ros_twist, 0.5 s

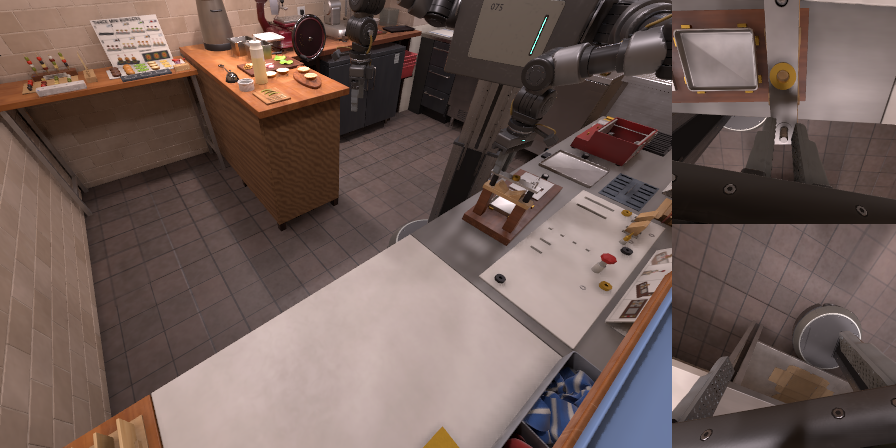R 431 -351 1186, 0 0 -100, -91 -42 0, 110. L 364 158 1083, -1 0 -100, 90 -43 -1, 18. Base. Camera 1270 210 1580, -56 -43 -71, -62 79 0

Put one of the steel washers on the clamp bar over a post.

right_twist: {linear: {x: 0.000, y: 0.000, z: 0.000}, angular: {x: 0.00, y: 0.00, z: 0.00}}
right_gripper: {position: 0.110}
left_twist: {linear: {x: 0.000, y: 0.000, z: 0.026}, angular: {x: 0.00, y: 0.00, z: 0.00}}
left_gripper: {position: 0.028}
cmd_vel: {linear: {x: 0.000, y: 0.000}, angular: {z: 0.000}}
